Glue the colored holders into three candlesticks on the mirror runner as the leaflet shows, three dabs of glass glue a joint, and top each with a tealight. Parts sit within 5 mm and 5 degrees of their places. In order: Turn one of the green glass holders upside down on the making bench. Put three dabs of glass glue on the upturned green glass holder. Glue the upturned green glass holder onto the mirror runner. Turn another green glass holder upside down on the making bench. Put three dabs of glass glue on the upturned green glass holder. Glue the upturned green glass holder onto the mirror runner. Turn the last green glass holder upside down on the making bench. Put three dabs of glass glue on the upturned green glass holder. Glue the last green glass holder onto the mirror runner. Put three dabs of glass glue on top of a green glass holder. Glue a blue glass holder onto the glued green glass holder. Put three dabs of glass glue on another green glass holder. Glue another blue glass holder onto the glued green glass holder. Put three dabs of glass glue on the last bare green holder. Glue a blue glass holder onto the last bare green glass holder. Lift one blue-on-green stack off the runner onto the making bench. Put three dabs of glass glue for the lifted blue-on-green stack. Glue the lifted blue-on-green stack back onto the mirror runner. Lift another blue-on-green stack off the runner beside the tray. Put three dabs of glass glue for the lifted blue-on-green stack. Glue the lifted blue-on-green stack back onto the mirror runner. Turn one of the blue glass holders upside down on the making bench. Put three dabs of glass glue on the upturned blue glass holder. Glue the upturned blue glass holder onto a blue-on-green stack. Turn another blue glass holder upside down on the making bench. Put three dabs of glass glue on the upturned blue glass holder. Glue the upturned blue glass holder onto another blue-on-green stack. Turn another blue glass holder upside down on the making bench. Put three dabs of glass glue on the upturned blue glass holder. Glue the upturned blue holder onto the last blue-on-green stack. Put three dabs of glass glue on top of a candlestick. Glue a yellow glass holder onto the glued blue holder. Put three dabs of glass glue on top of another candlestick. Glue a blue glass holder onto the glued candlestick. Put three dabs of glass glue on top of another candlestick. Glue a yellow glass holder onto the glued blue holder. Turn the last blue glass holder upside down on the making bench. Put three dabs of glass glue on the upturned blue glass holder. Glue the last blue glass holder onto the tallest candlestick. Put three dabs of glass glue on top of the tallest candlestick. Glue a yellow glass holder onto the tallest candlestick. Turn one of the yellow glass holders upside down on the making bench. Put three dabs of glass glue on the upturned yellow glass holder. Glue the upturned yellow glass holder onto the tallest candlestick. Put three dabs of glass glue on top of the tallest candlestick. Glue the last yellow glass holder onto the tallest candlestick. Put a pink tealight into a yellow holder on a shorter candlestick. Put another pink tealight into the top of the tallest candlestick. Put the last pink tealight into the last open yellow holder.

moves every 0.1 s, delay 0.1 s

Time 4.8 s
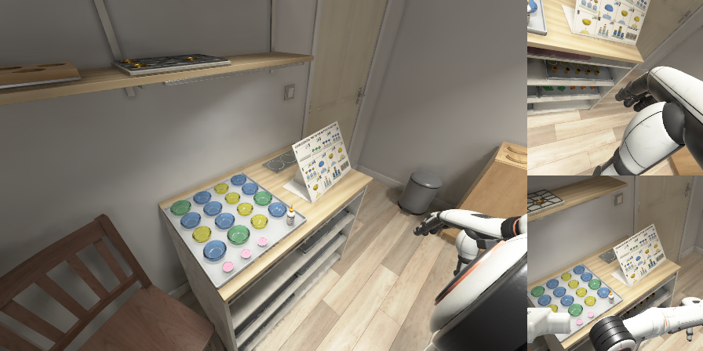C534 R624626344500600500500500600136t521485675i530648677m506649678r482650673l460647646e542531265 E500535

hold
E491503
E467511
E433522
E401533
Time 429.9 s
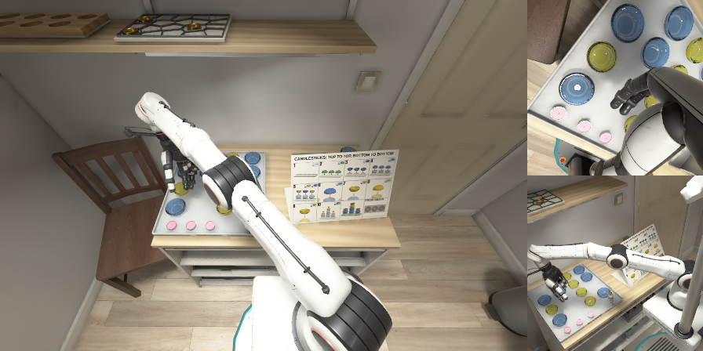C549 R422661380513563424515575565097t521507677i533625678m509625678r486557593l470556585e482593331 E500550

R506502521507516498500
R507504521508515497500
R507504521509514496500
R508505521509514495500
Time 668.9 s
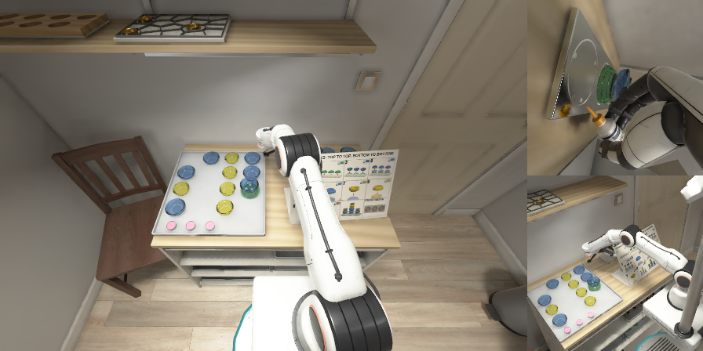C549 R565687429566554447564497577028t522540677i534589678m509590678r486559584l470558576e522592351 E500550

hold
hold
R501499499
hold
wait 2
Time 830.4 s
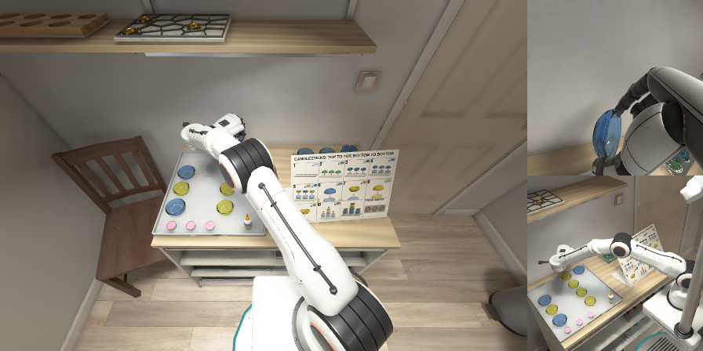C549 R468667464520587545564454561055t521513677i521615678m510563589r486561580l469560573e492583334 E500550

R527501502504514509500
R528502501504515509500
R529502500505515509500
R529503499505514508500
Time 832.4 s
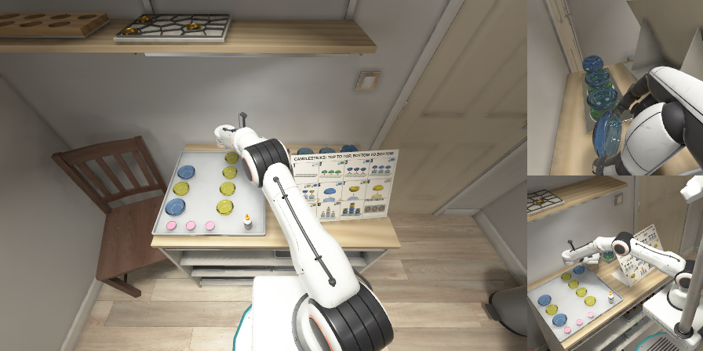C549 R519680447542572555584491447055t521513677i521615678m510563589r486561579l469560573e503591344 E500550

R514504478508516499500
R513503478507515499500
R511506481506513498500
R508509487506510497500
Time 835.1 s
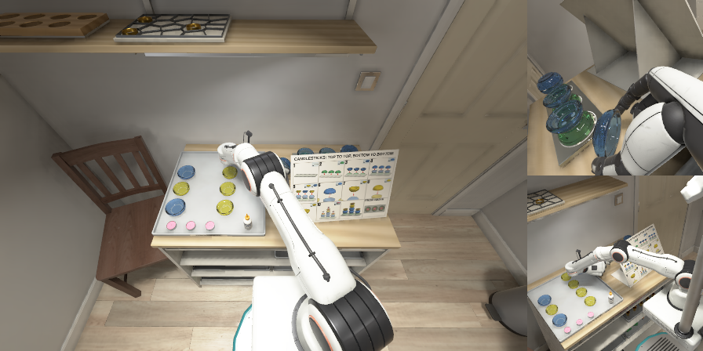C549 R527693434564555554565500424055t523513677i521615678m510563589r486561580l469560573e501604346 E500550

R496500495
R497500495499500502500
R497500496497500503500
R497499496496500504500
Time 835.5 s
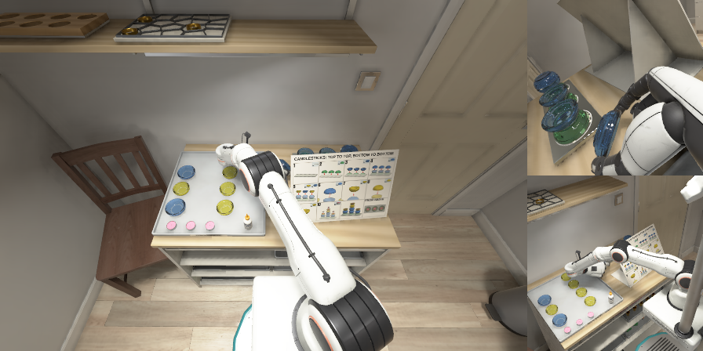C549 R525693433563556554565500424054t523514677i521615678m510563589r486561579l469560573e500603346 E500550

R497500496496501505500
R498500496495500506500
R498500497495500507500
R498499497495500507500
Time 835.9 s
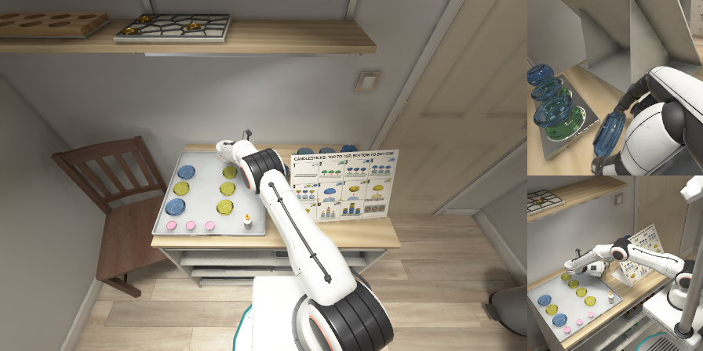C549 R523694431558564550565500424054t523514677i521615678m510563589r486561580l469560573e500601345 E500550

R498500497494500506500t499513499
R498500496494500506500
R499500497495500506500
R499500497496500506500
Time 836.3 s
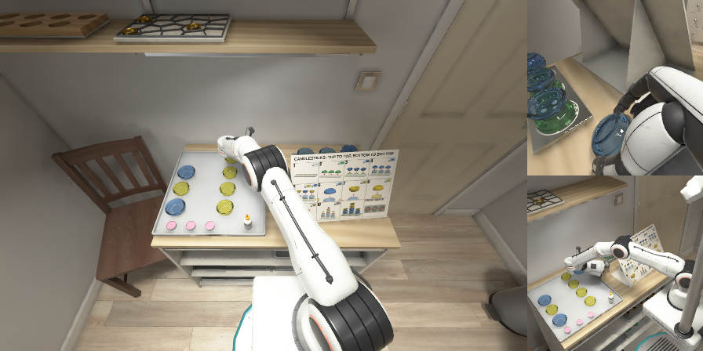C549 R521695430552573544565500424053t522515677i521615678m510563589r486561579l469560573e502598345 E500550

R499502497496500506500
R499503497495500506500
R499503497495500506500
R499502498496500505500
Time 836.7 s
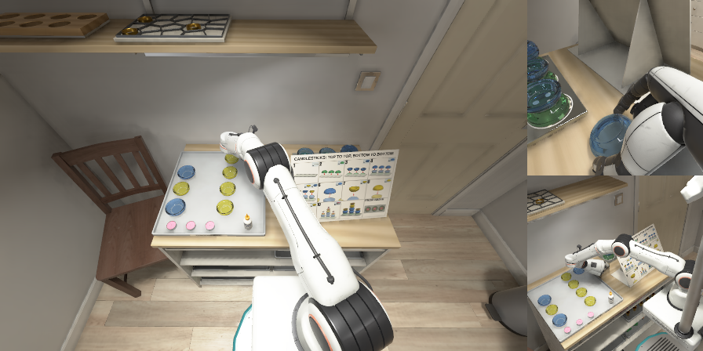C549 R520697429546580539565500424052t521515677i521614678m510563589r486561579l469560573e503596346 E500550

R499501498497500504500t500514499i501486499
R500501498498500503500t499509499i500491499
Rt499506500i500494500m500500502r500499502l501499502
Rm500499504r500498504l501498503
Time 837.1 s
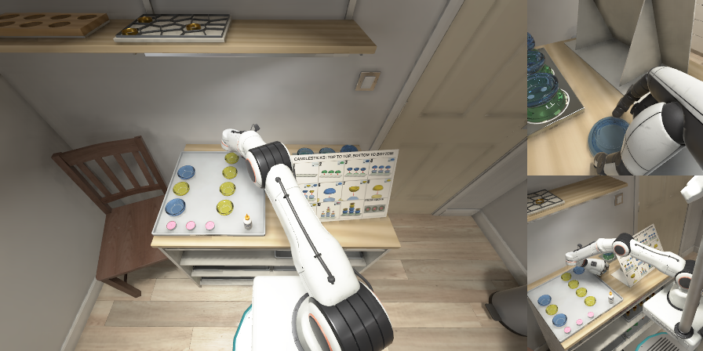C549 R519697428542584536565500424044t522520676i522609678m510563589r486561580l469560573e505595346 E500550

Rm500499505r500498504l501498504
hold
R501499499m499500503r500500502
hold
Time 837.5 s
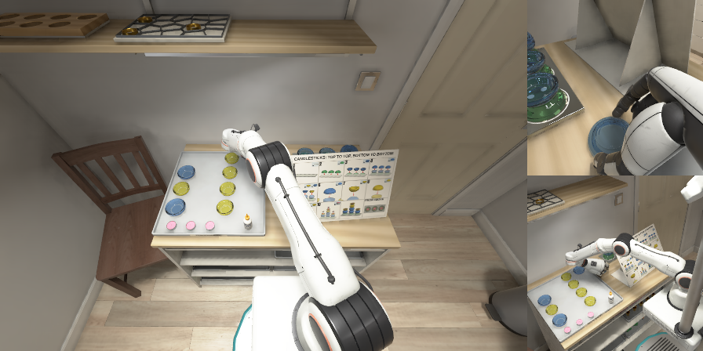C549 R519697428542584536565500424044t522520677i522609678m509562595r486559584l470557577e505595346 E500550

hold
hold
R501499499
hold
hold
hold
R501499499
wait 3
Rt500505499i500495499l500500501
Rt500502500i500498500
Rt500499500i500501500l500500499
Rl500500499
Rt500498500i500502500
Rt500498500i500502500
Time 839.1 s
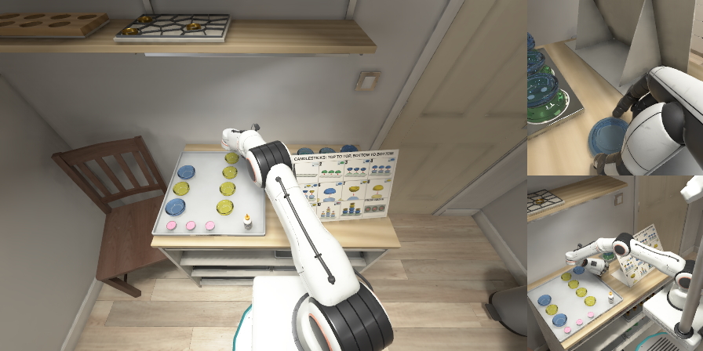C549 R519697428542584536565500424047t522518677i522611678m509563596r486559585l469557577e505595346 E500550

Rt500496500i500504500
Rt500492500i500510500m500499504r500500503l500500502
Rt500488500i500514500m500499507r500497505l500500504
Rt500492500m500500507r500497505
Rr500498504
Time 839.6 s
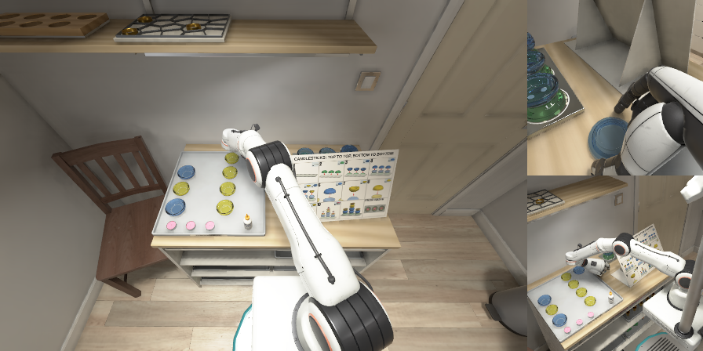C549 R519697428542584536565500424063t522508677i522623678m509561602r486557589l469557580e505595346 E500550

Rm500500502r500500503l500500502
hold
Rm500500501r500501502l501500502
Rl501499501
Rl501499501
Rl500499501
hold
Rl500499501
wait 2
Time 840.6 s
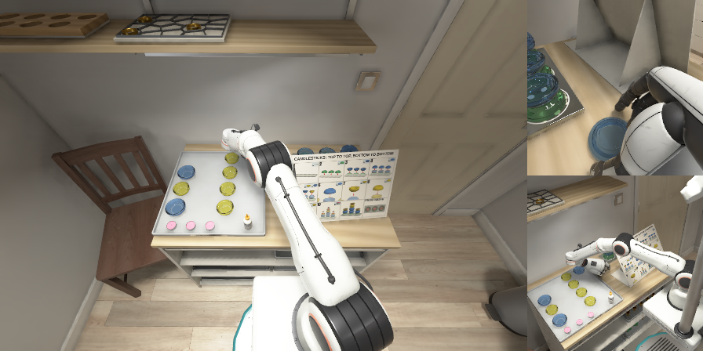C549 R519697428542584536565500424066t522506677i522626678m509562605r486557594l469555584e505595346 E500550

R501498499
R502497499499500501500
R502491499499499501500
R502484499499499501500
R500478498498498501500
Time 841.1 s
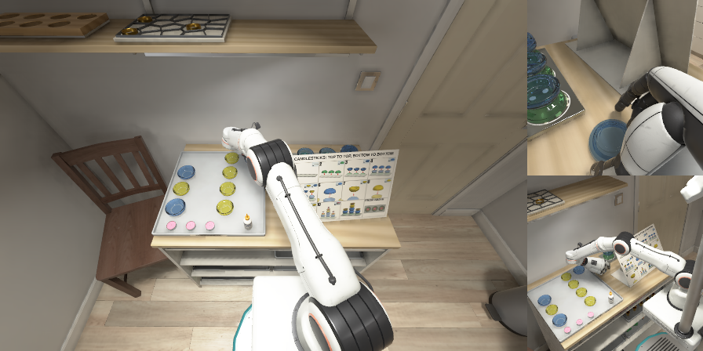C549 R519694428541584535565500424066t522507677i522626678m509562605r486557594l469555584e505593346 E500550

R499477498497497501500
R494479495497496498500
R489482492497494494500
R485485489498492490500
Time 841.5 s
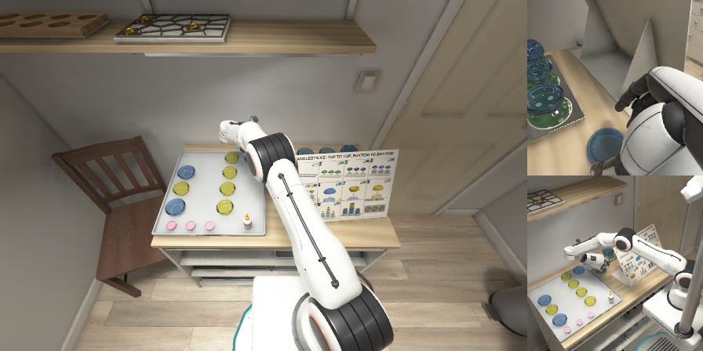C549 R517685427539585534570496428066t522507677i522626678m509562605r486557594l469555584e505586344 E500550

R482487486498491487500
R480488485497490485500
R479488483497489485500
R480489483498489485500
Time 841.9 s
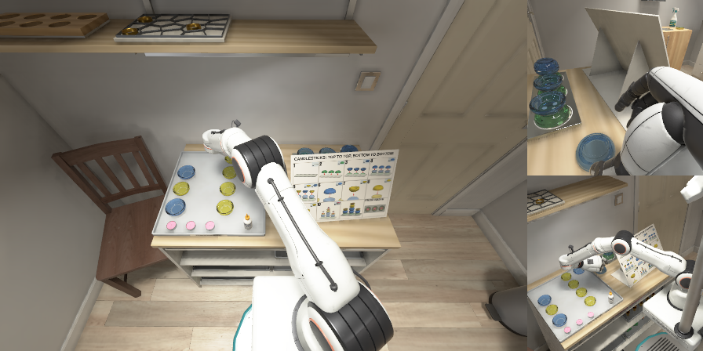C549 R510679421549579537577480440066t522507677i522626678m509562605r486557594l469555584e498585339 E500550

R480488482498490485500
R479488482498490486500
R477488482498489486500
R475487482499489486500
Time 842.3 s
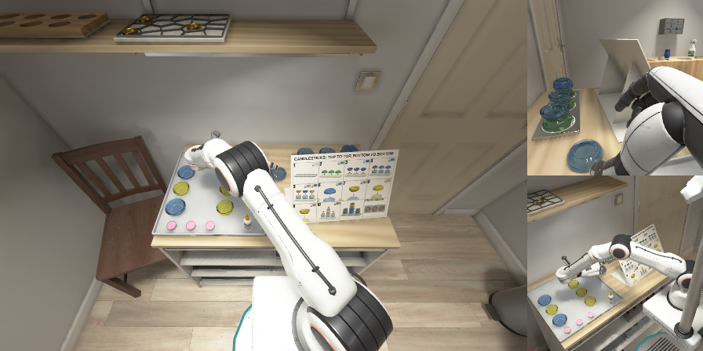C549 R501674415558569543580462454066t522507677i522626678m509562605r486557594l469555584e490584333 E500550

R472486482500488486500
R471485483500488486500
R471486482500488486500
R470487481500488486500
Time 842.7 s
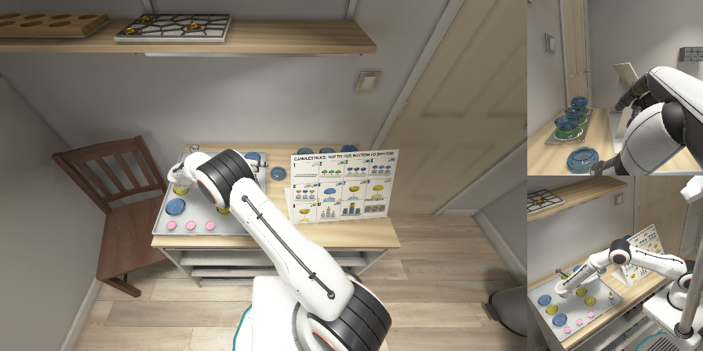C549 R489667408562558553578445470066t522507677i522626678m509562605r486557594l469555584e482584326 E500550

R470488480500488487500
R470490478499488487500
R470490476498488486500
R470490474497488486500
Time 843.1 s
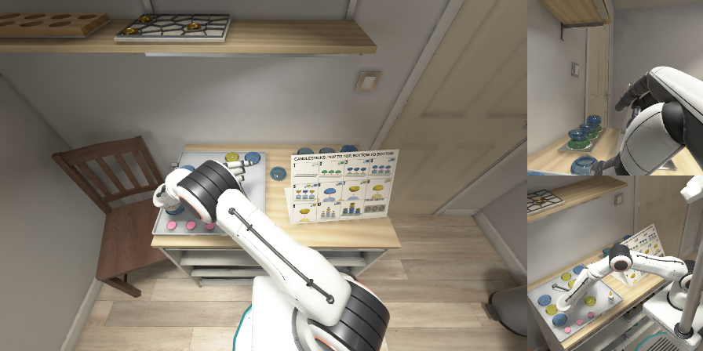C549 R475661400561548563570430486066t522507677i522626678m509562605r486557594l469555584e475584318 E500550

R470490472497488487500
R473493472496490487500
R474495472494491487500
R477496472492493486500
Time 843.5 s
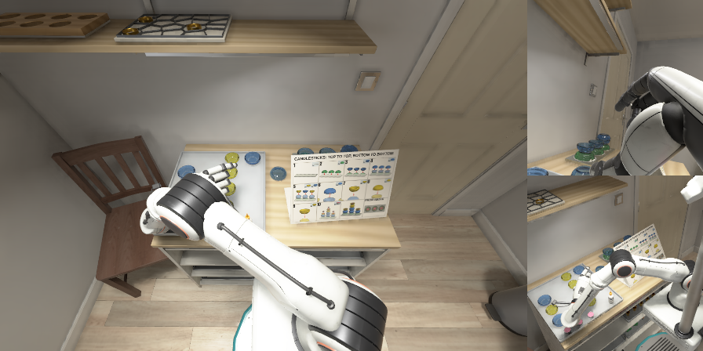C549 R462657389558540570555417502066t522507677i522626678m509562605r486557594l469555584e469582308 E500550

R480497473491494486500
R483499474491495486500
R486499475490496487500
R490500477489499487500
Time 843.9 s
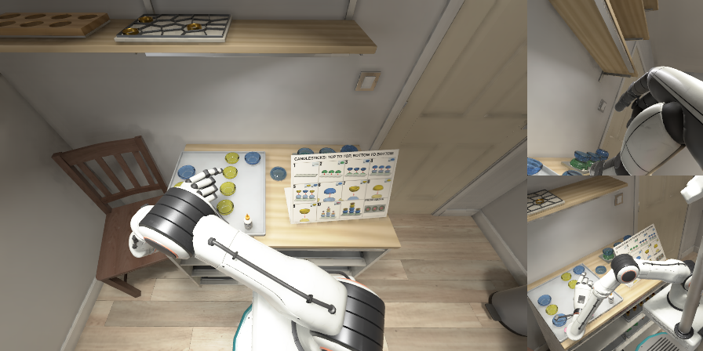C549 R453656377560538570536409518066t522507677i522626678m509562605r486557594l469555584e465581300 E500550

R493500480489500487500
R496501483488501487500
R499500484488502488500
R500501484488503488500
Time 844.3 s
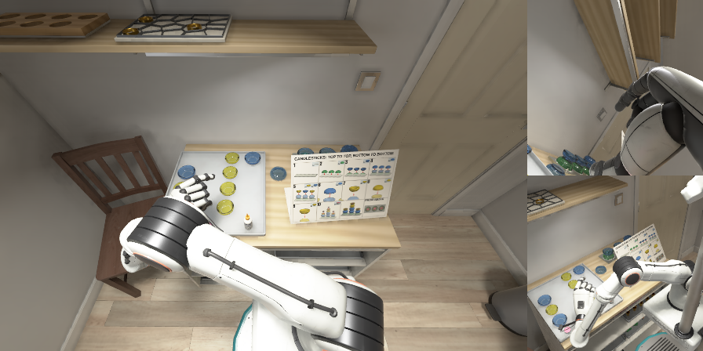C549 R451657368568537563518408535066t522507677i522626678m509562605r486557594l469555584e463580294 E500550

R501502484488502488500
R502501485487503488500
R503500486487503489500
R504500487487504489500
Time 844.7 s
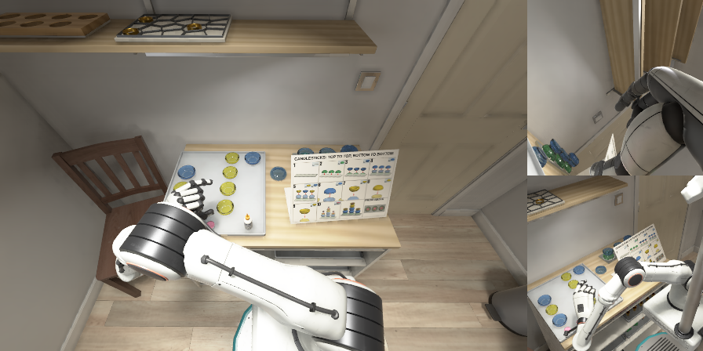C549 R451657361578534553503414552066t522507677i522626678m509562605r486557594l469555584e463578290 E500550

R505500489487504490500
R505500490486505490500
R506500490487505490500
R506501490487504489500
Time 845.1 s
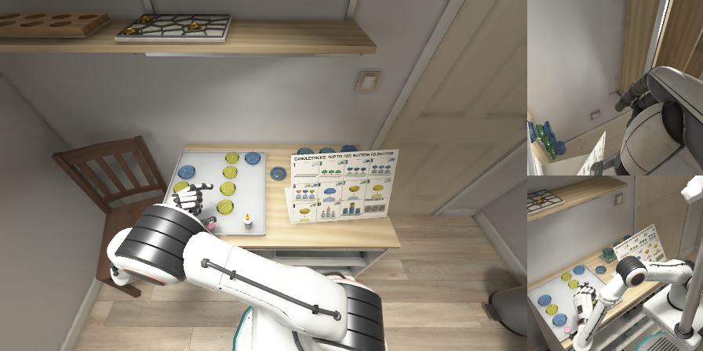C549 R454657356586531541494427568066t522507677i522626678m509562605r486557594l469555584e463576288 E500550

R506501489487504489500
R506501489487505490500
R506500490486504490500
R506500491486504491500
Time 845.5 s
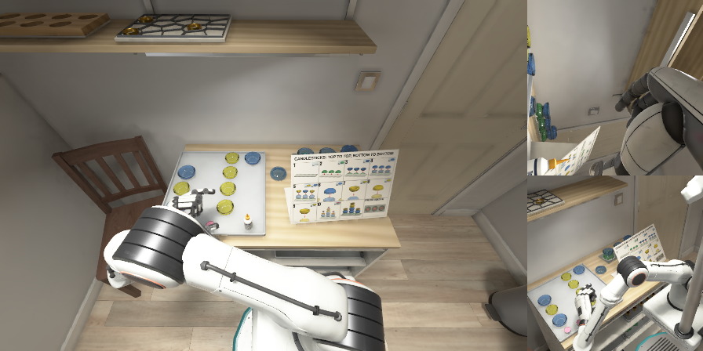C549 R456657351593522529488444582066t522507677i522626678m509562605r486557594l469555584e464576287 E500550

R506500491486504491500
R505500492485504491500
R506499493485504492500
R506499493485504492500
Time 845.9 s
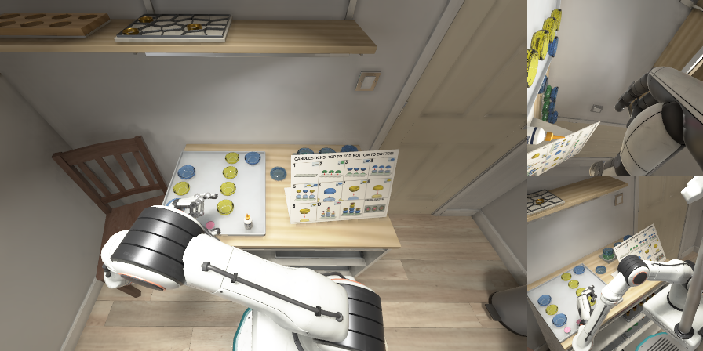C549 R458657347597514520486465593066t522507677i522626678m509562605r486557594l469555584e464574286 E500550

R506500493485504492500
R506500493486503492500
R506500492486503492500
R506500492488503492500
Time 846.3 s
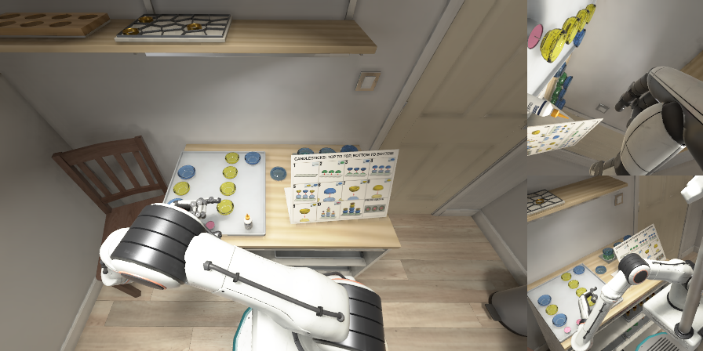C549 R461657343599504513488489599066t522507677i522626678m509562605r486557594l469555584e465573286 E500550

R505500494489503494500
R504500496492502496500
R503500498495502498500
hold
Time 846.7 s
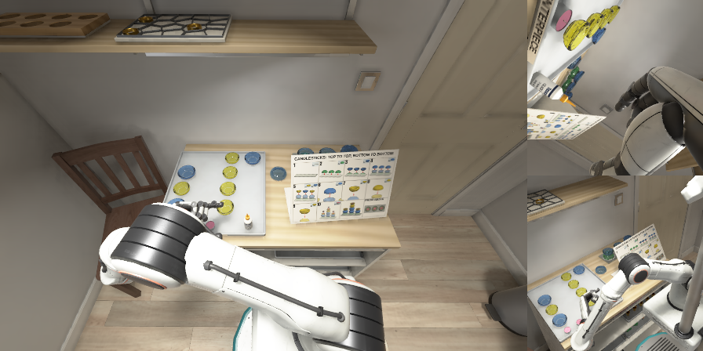C549 R462657341600496509491504600066t522507677i522626678m509562605r486557594l469555584e465572286 E500550

hold
R501499499
hold
hold
Rt500497500i501504500m500500506
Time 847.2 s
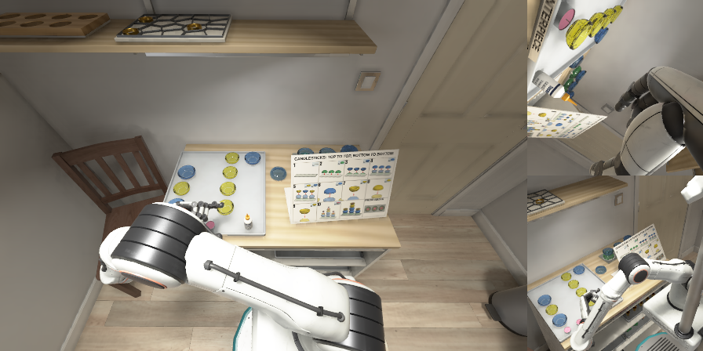C549 R462657340600496508492505600066t522507677i522626678m509562605r486557594l469555584e465572287 E500550

Rt500491501i504511501m499504529
Rt500484500i508514501m498533559
Rt500484499i508513500m500567561
Rt500488498i507509499m502578538
